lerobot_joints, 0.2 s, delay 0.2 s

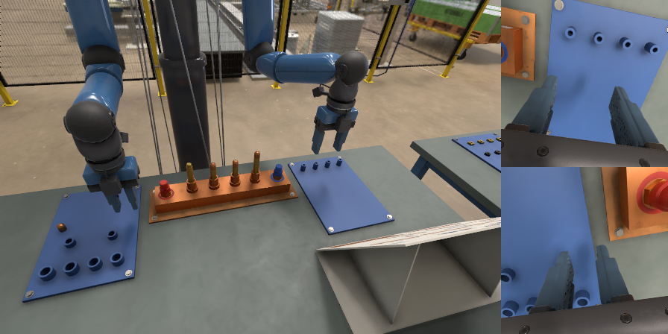R joints -5 4 92 0 -97 5, 463 -180 70, 0 1 -100, -1 100 1, 28. L joints 25 1 106 0 -107 -24, 408 367 124, 1 0 -100, -1 100 0, 60. Torso joints 845. Base. Camera 912 -15 539, -72 22 -65, 25 97 5
{"right_j1.pos": -5.1, "right_j2.pos": 4.4, "right_j3.pos": 92.4, "right_j4.pos": 0.4, "right_j5.pos": -96.9, "right_j6.pos": 4.6, "right_grip.pos": 30, "left_j1.pos": 24.9, "left_j2.pos": 1.2, "left_j3.pos": 105.9, "left_j4.pos": 0.2, "left_j5.pos": -106.8, "left_j6.pos": -24.2, "left_grip.pos": 64, "t1.pos": 845.0, "forward.pos": 0.0, "left.pos": 0.0, "turn_left.pos": 0.0}

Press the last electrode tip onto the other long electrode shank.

{"right_j1.pos": 8.8, "right_j2.pos": 3.9, "right_j3.pos": 89.8, "right_j4.pos": 0.0, "right_j5.pos": -93.8, "right_j6.pos": -9.3, "right_grip.pos": 30, "left_j1.pos": 24.8, "left_j2.pos": 1.3, "left_j3.pos": 105.9, "left_j4.pos": 0.1, "left_j5.pos": -106.8, "left_j6.pos": -24.1, "left_grip.pos": 64, "t1.pos": 845.0, "forward.pos": 0.0, "left.pos": -0.1, "turn_left.pos": 0.0}
